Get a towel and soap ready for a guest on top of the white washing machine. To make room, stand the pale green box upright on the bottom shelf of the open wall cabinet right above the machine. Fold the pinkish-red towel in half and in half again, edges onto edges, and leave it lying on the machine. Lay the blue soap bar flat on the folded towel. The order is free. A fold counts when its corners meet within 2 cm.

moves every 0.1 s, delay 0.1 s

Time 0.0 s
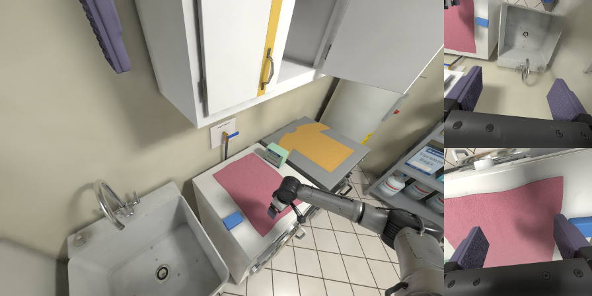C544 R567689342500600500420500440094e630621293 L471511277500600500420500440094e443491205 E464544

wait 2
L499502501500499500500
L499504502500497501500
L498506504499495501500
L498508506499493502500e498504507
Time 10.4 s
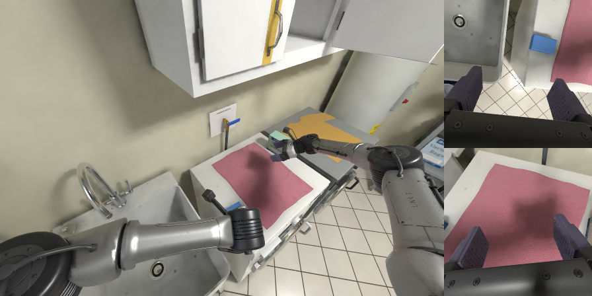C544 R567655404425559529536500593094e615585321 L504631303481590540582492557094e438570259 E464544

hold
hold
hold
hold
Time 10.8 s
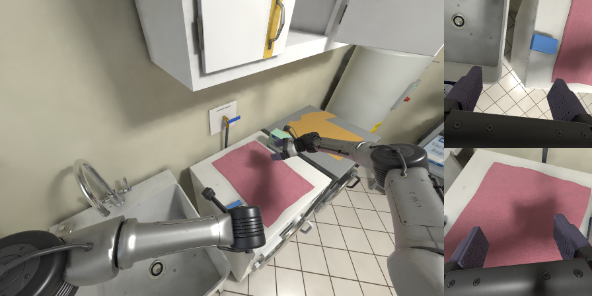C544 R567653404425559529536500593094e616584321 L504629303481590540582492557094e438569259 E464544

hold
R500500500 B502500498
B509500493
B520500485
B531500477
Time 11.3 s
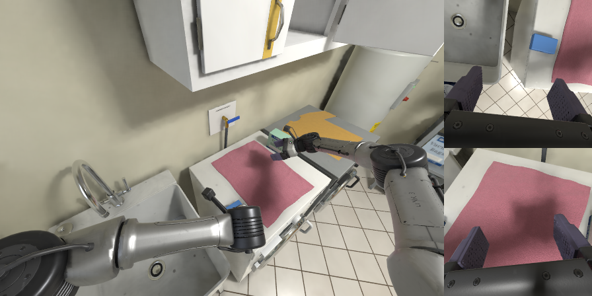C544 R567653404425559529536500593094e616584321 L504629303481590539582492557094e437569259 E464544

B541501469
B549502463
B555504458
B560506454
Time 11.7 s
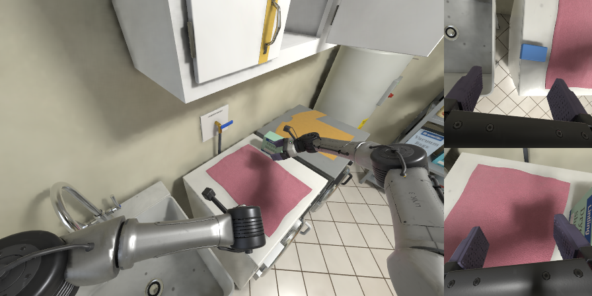C544 R567653404425559529536500593094e616584321 L504629303481590539582492557094e438569259 E464544

B564508451
B566511449
B565514450
B563516451
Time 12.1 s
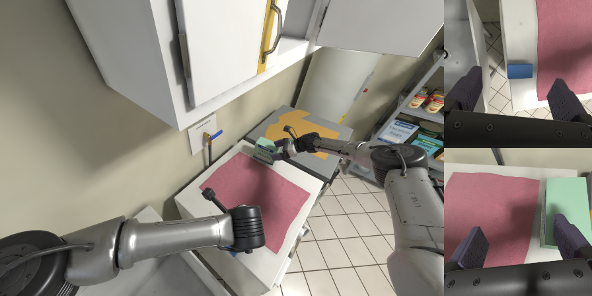C544 R567653404425559529536500593094e616585321 L504629303481590540582492557094e438569259 E464544

B559517454
B553518457
B546517462
B538515468
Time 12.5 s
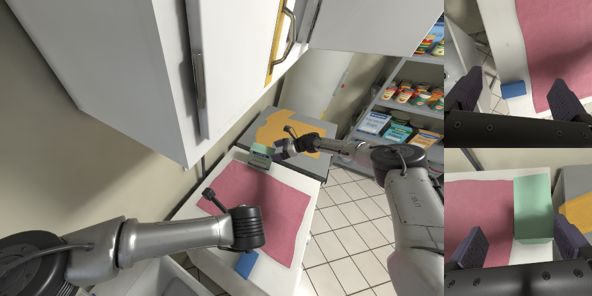C544 R567653404425559529536500593094e616585321 L504629303481590540582492557094e438569259 E464544

B529513475
B520509483
B510505491
hold
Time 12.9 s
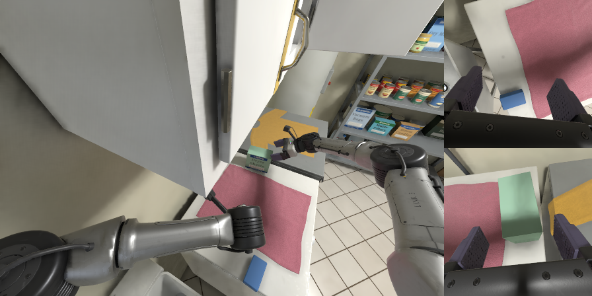C544 R567653404424559529536500593094e616585321 L504629303481590539582492557094e438569259 E464544

hold
hold
hold
hold
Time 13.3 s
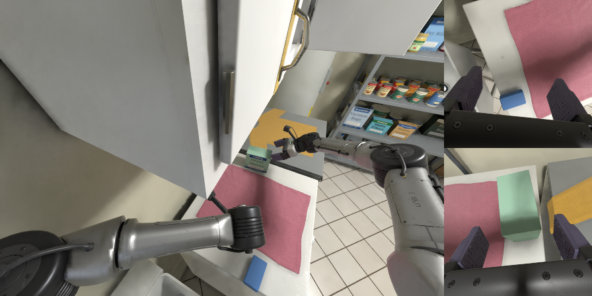C544 R567653404425559529536500593094e616584321 L504629303481590540582492557094e438569259 E464544

hold
hold
R498510501
R496520502
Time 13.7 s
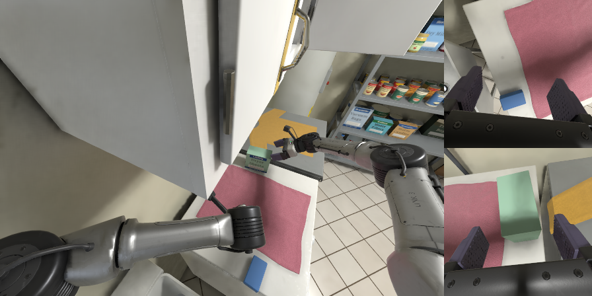C544 R567653404425559529536500593094e616585321 L504629303481590540582492557094e438569259 E464544

R492525503
R489523505
R485520507
R483518507
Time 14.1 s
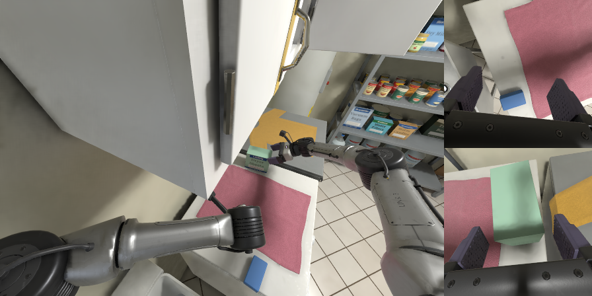C544 R564662405424559529536500593094e609591324 L504629303481590540582492557094e438569259 E464544

R483515507
R486511506
R492506503
hold
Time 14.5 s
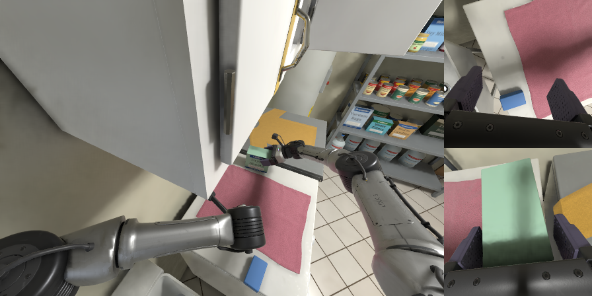C544 R557669408424559529536500593094e600598326 L504629303481590540582492557094e438569259 E464544

hold
R500500501500500500494
hold
hold
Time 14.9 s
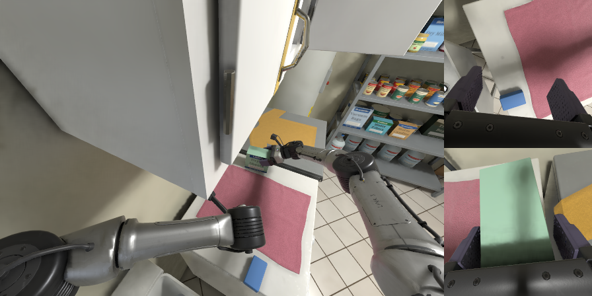C544 R557669408425559529536500593094e600598326 L504629303481590540582492557094e438569259 E464544

hold
R500499500500500500494
hold
R500500500500500500494
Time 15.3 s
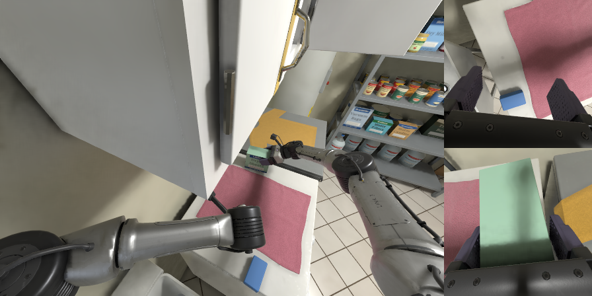C544 R557669409424559529536500593082e600598327 L504629303481590540582492557094e438569259 E464544

hold
R500500499500500500494
R500500500
R500500500500500500494
